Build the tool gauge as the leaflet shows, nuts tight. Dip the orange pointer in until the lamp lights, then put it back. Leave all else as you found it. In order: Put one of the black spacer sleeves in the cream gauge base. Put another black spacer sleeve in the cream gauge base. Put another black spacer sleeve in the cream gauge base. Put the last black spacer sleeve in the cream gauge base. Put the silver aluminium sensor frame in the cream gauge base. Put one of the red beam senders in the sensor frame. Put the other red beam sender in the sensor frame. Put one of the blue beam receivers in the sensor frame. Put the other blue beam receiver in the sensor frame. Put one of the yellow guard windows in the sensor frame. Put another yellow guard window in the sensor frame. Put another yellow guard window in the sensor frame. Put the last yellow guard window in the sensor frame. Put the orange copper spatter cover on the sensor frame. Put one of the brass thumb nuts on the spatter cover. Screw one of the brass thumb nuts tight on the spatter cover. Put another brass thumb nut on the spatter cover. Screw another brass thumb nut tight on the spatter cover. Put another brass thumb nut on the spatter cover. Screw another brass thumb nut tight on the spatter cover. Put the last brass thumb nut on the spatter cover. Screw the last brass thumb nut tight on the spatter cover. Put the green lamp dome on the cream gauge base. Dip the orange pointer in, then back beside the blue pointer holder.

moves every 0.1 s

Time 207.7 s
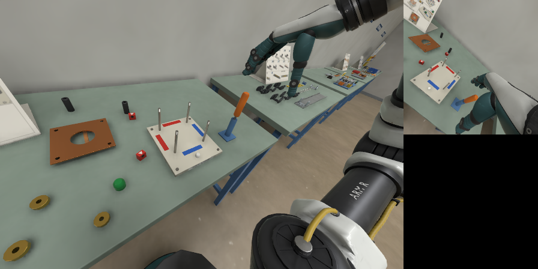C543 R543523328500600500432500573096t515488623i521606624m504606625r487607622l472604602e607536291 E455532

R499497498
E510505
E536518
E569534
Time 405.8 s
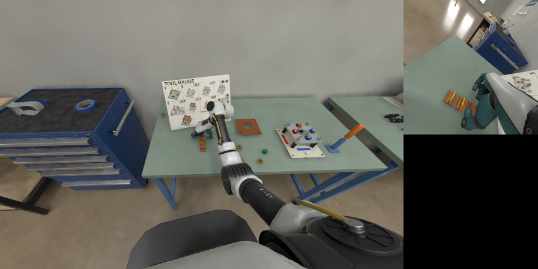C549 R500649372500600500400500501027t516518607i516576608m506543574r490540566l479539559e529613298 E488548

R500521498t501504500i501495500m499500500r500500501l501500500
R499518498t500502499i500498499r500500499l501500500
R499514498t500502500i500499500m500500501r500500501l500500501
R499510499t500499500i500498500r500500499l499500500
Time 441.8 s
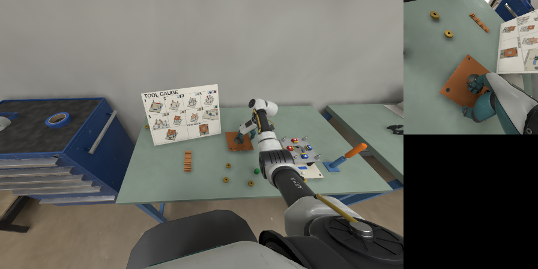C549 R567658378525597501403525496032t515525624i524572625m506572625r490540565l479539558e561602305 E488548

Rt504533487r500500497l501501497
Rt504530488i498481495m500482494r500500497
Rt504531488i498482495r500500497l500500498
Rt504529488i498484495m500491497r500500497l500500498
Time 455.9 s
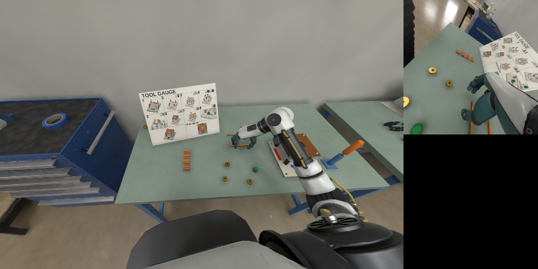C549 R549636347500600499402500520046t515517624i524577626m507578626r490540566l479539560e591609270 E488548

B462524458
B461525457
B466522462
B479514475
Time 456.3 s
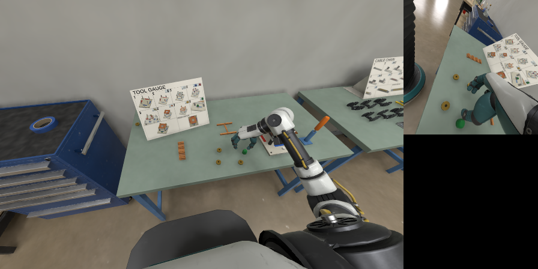C549 R549634349500600500402500520046t515517624i524577626m507578626r490540566l479539560e592609276 E488548

hold
hold
hold
hold
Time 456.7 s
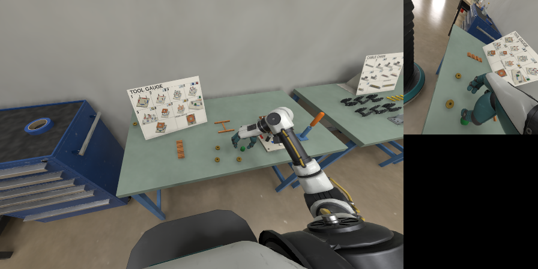C549 R550636349500600499402500520046t515517624i524577626m507578626r490540566l479539560e591609273 E488548

R498495493501500500500
hold
hold
hold
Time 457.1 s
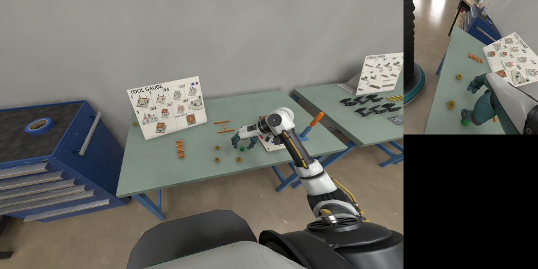C549 R549635349500600500402500520046t515517624i524577626m507578626r490540566l479539560e593609274 E488548

hold
hold
hold
hold
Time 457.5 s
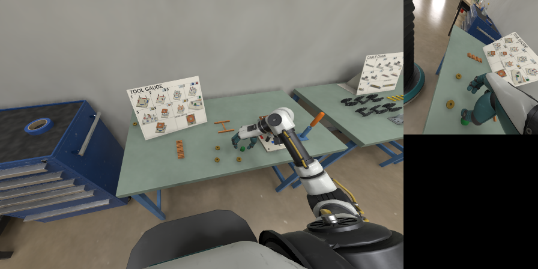C549 R549635348500600500402500520046t515517624i524577626m507578626r490540566l479539560e592608273 E488548

hold
hold
R499510497500503500500t500501500i500498500m500498500
R499523495500505500500t501510499i499495500m500495499r500500499l500500499
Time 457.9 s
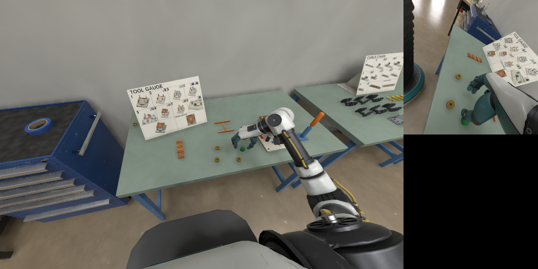C549 R549636348500600500402500522045t515517624i524577626m507577626r490540566l479539560e593609272 E488548

R499536492500508500500t500504500i500495500m500495500r500501500l501500500
R499541491501509500500t501512498i500494499m500494498r500501499l500500499
R499539492500508499500t500498501i500499500m500499500r499500500l500500501
R499531496500504499500i500501500
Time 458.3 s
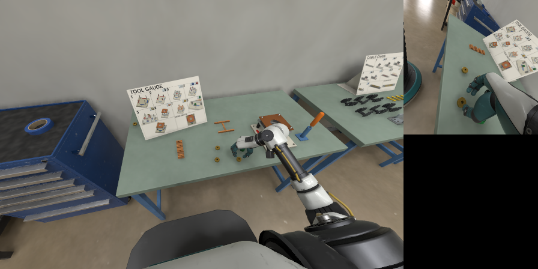C549 R549652345500600500405500532030t516526623i524570625m507571624r490541566l479539559e590615264 E488548

R498521498t499495501r500500501
R498513500
R499506500
hold
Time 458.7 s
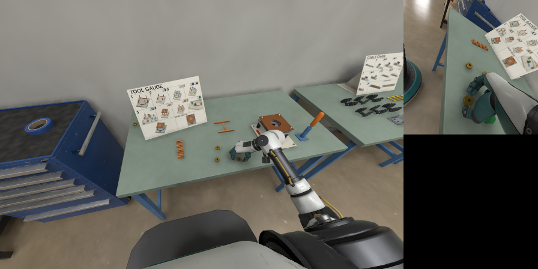C549 R549659345500600500406500534036t515521624i524572625m507572625r490540566l479539560e586618262 E488548

hold
Rt500506500i500495500m500495500
hold
R499499499t500505500i500495500m500495500
Rt500505500i500495500m500495500
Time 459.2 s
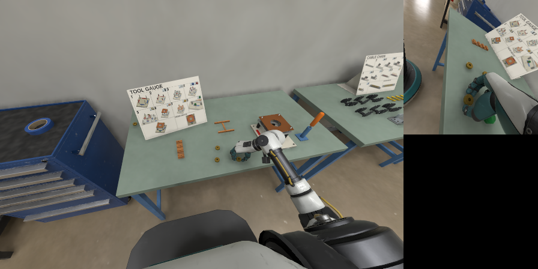C549 R549659345500600500406500533027t515526624i524568625m507568625r490540566l479539560e586618262 E488548

Ri500495500m500495500
Rt500499500i500495500m499500500
Rt500504499i500499500m500498499l500500499
Rt501513497i499496499m500495498r500500497l500500498
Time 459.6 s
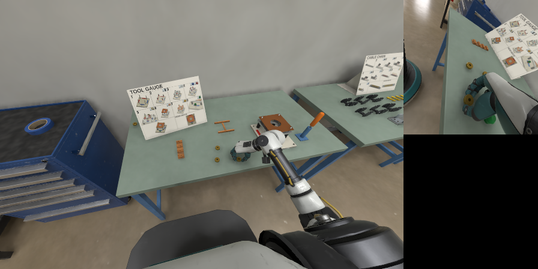C549 R549659345500600500406500533023t515527625i524564626m506566625r490540566l479539560e586618262 E488548

Rt502517496i499495498m500493498l501500497
Rt501515496i499494498r500500497
R499496500i499492498m499492498r500500497l501501497
R499486500t501514496m500492497r500500497
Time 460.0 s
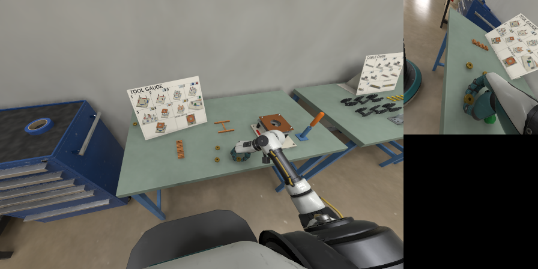C549 R549659345500600500406500533020t515530624i524564626m506565626r490540563l479539557e586618262 E488548

R502474502r500500497l500500498
R515469510m500492497r500500497l500500498
R529470519
R538473525r500501497l500501498
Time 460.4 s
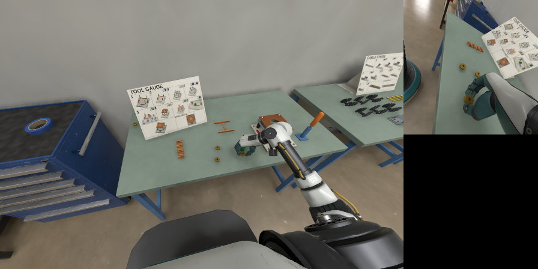C549 R556648349501600500406501533020t515529624i524564626m506565626r490540559l479540554e594610267 E488548

R540476527
R541476528
R541476528r499501499l500501499
R541476527501499500500
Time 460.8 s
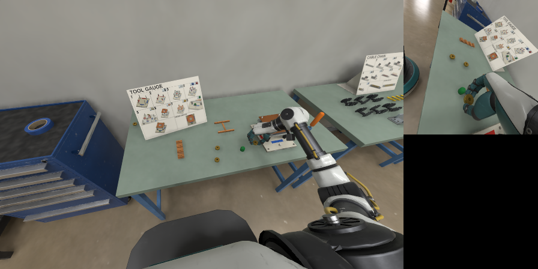C549 R572639360500600500406500533020t515529624i524564626m506565625r490541557l479541552e598601276 E488548

R541477527
R541477526t502515496r500501499l500501499
R539478526t502516495i499492497m500491496
R536480523t502518494i498491497r500501499
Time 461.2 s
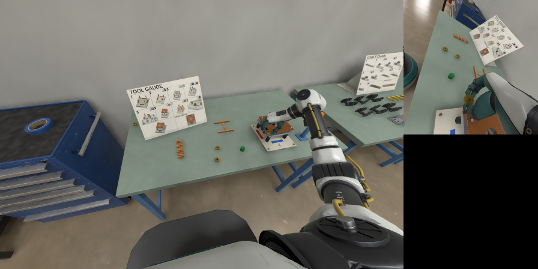C549 R590630371499600500405499533020t515529625i524564626m506564625r490542556l478542551e594593290 E488548

R528485518t502521493i498490497m499490496
R516496509
R505505502
R500506499t502517495i499491497m500491497
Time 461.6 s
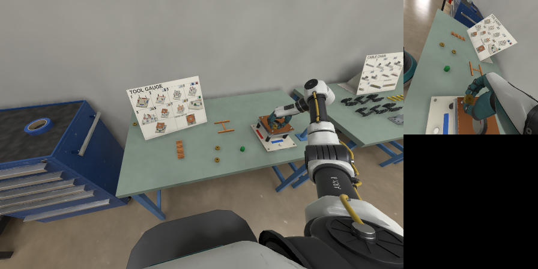C549 R598629376499600500405499532019t515530624i524564626m506564625r490543556l478542551e589587299 E488548

R499501498t501514496i499493497m500493497
hold
Ri499493498
hold
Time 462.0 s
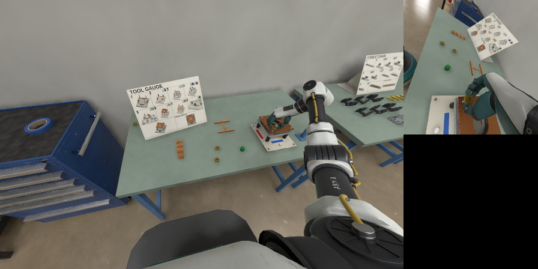C549 R598629376500600500405500532020t515529624i524564625m506564625r490543556l478542551e589587300 E488548

hold
hold
R499497497
hold
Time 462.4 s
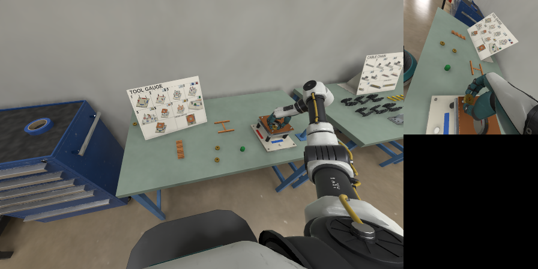C549 R598629376500600500405500533020t515529624i524564625m506564625r490543556l478542551e589587299 E488548

R499497497
hold
hold
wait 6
R499501498
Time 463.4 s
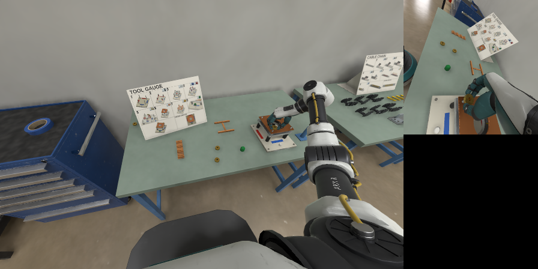C549 R598629376500600500405500533020t515529624i524564625m506564625r490543556l478542551e589588299 E488548

R499505498
R499507498
R499505498
R499504498500500500500
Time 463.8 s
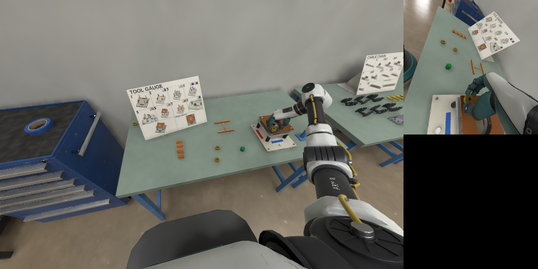C549 R598632376500600500405500533020t515529624i524564625m506564625r490543556l478542551e588588299 E488548

R498504498
R498502498
hold
Rt500515496i498492498
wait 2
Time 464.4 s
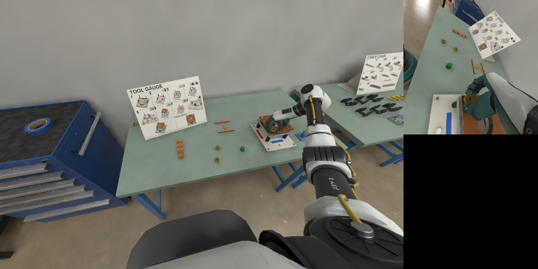C549 R598634376500600500405500532020t515529624i524564625m506564625r490543556l478542551e588589299 E488548

R500499498500515500500t501517495i499491497m500491497
R500499498500529500500t501514496i499492498m501493498
R500499498500537500500t501517495i499491497m500492497
R500499498500541500500t502519494i498490497m500490496
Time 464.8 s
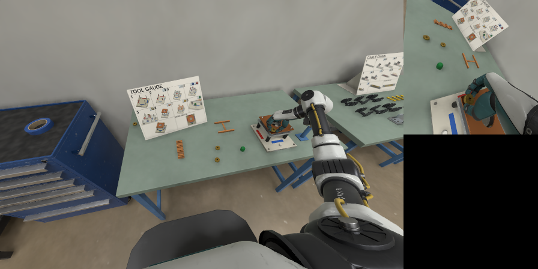C549 R598634376500600500420500561020t514530624i524564625m506565625r490543556l478542551e596593288 E488548

R499499498500543500500t502520494
R499499499500543500500t503520494
R499499499501543500500
R499499499501544500500
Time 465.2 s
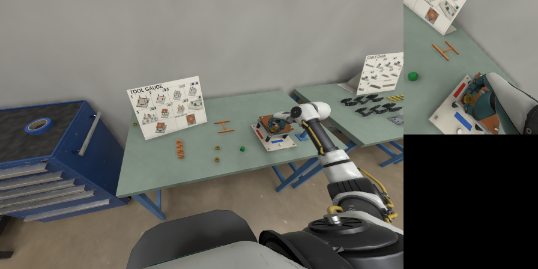C549 R598634376500600500468500595019t514530624i524564625m507565625r490543556l478542551e602597275 E488548

R499499499500546500500
R499499499500548500500
R499499499500551500500
R499499499500553499500
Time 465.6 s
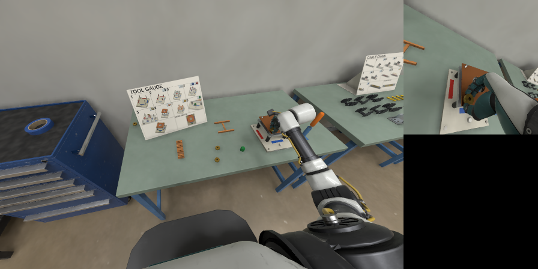C549 R598634376499600500533500594019t515530624i524564625m507565625r490543556l478542551e593607275 E488548

R499499499500554499500
R499499499499553499500
R499499499499554500500
R499499499499554499500
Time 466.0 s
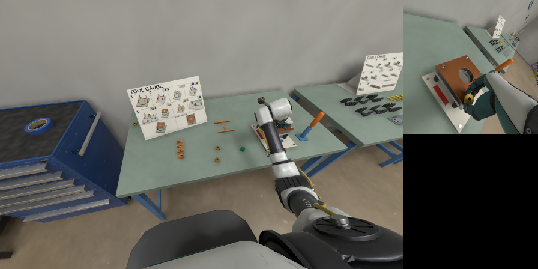C549 R598634376499600500588501547020t515530624i524564625m507565625r490543556l478542551e571614288 E488548

R499499499499553499500
R499498498499548499500
R499498498500530499500
R499498498500511499500t502518495m499491497
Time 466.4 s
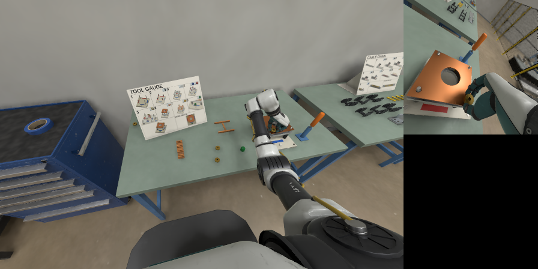C549 R598634376500600500599500486020t515530624i524564625m507565625r490543556l478542551e559606302 E488548

Rt502516495i498491497m499492497
Rt502515495
Rt502516495m500492497
R499499498500498500500t500508498i499495499m500496499
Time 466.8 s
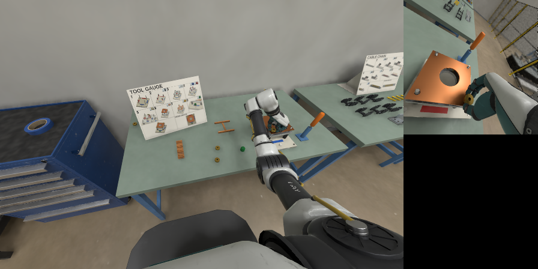C549 R598634376500600500599500485020t516529624i523564625m506564625r490543556l478542551e558606302 E488548

R499498498500495501500t499500500i501500500m500501500
R499499498500481501500t500498500i500502500m500502500
R499499499500460500500t500496500i500504500m500504500
R499498499500445500500
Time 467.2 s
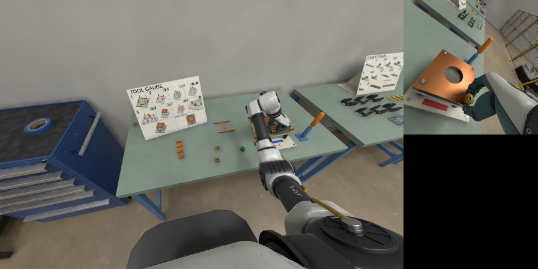C549 R598634376500600500599500512025t516527624i524567626m506567625r490543556l478542551e563611296 E488548

R500497499500441500500
R499497499501441500500m500499500r500499502l500500502
R499498499501440500500t499500500m500499500r500498506l501498505
R498497499501441501500r500499505l501497506
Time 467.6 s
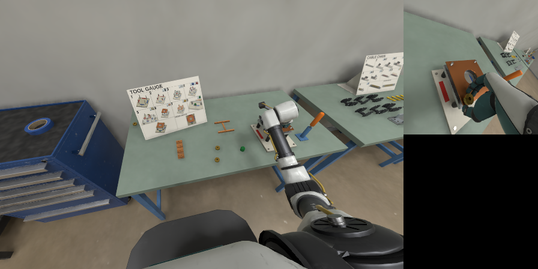C549 R598634376501600499559500581029t516525625i524569626m506568625r490541558l478542553e583612280 E488548

R498497499500442501500l500499503
R498496500501446501500r500498503l500500502
R499496500501450501500r500498503l500500502
R499497500501454502500m501500500r500499503
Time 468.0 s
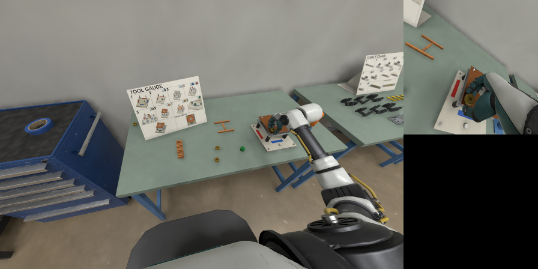C549 R597634376501600499494501600029t515525625i524569626m506568625r490540563l478540557e600600274 E488548

R499497500500456501500
R500497501500457501500r500501501
R499497501501457501500r500501501l501499501
R499497500501459501500
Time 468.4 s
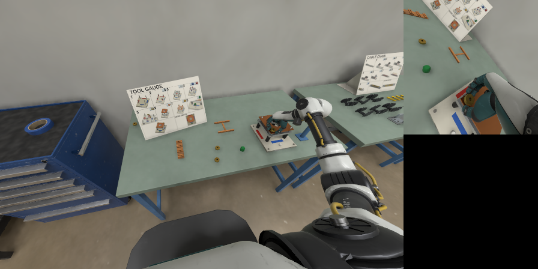C549 R597634376500600499432501573029t515525625i524569626m507568625r490540565l478540559e598595283 E488548

R499497499500461500500r500500501
R499497499500465500500
R498497499500476500500
R497498498
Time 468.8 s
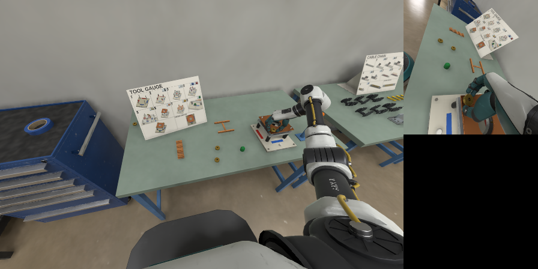C549 R597634376499600500406499534029t515525625i524569626m507568625r490540566l479539559e588588299 E488548

R499498497500498499500
Rt500501500
hold
Rt500506500i500494500m500495500
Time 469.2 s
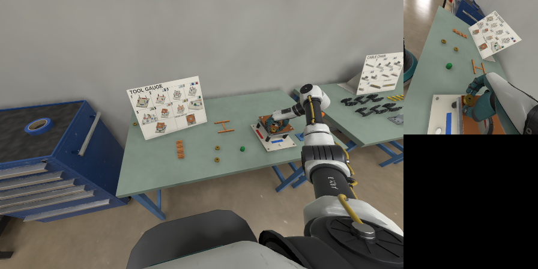C549 R597634376500600500405500532028t515525625i524569626m507568625r490540566l479539559e587588300 E488548

R499498499500501500500
Rt500501500i500494500m500494500
R499498498501502500500t500503499i500498499m499499499
R499498498501503500500t501510497i499495498m499496498r500500499
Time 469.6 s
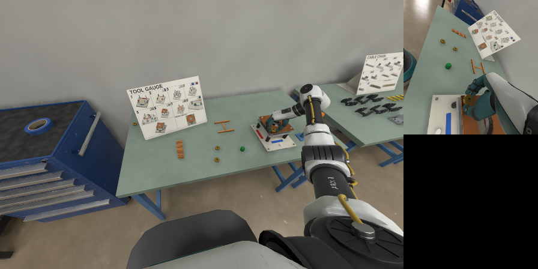C549 R597634376500600500406500534023t515526625i524564626m507564626r490540566l479539559e588589300 E488548

R499498498500503500500t502519495i499492498m499494497r500500497l500500498
R499498499500510500500t502523493i498489497m500490496l501500497
R499498499500524499500t502521493r500500497
R499498498500536499500t502521493r500500497l501501497
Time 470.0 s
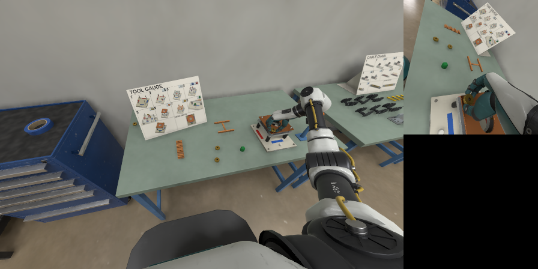C549 R598634376500600500413501549020t515529624i524563626m507563625r490540563l479539557e592592293 E488548

R499498498500541500500r500500497
R499498498501542501500r500500497l500500498
R498498498501543500500r500501497l500500498
R498497499501544500500
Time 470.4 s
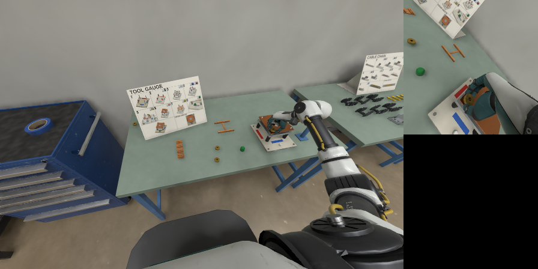C549 R597634376500600500454501589020t514529624i524563626m507564625r490540559l479540554e601596277 E488548

R498498499501545500500t503520494r500501498l500501498
R498498499500546500500
R498498499500550500500
R499498500500554500500t504520494i498489496r499501499l500501499
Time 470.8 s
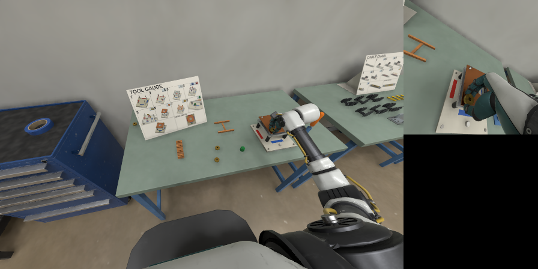C549 R597634376500600500517500599020t514529624i524563626m507564625r490541557l479541552e596604273 E488548

R499497499500558500500
R499497499499560499500
R499498499499561499500r500501499
R499498499499560499500
